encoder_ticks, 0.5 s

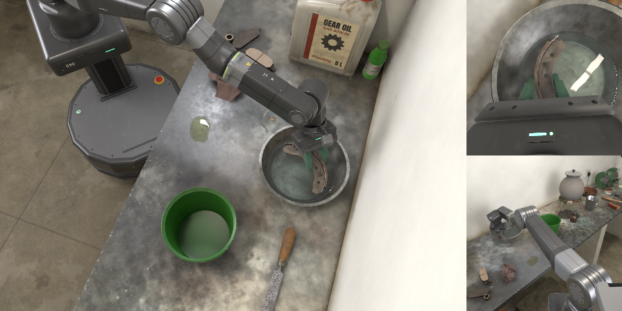R joints -33 88 14 161 -56 44, 777 461 753, 47 -2 -88, -6 -100 0, 35. Torso joints 455. Camera 1070 88 1738, -39 16 -91, 43 90 -3
1676,3050,2210,3878,1414,2545,35,455

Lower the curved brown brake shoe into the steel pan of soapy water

1675,3062,2201,3870,1417,2550,54,455
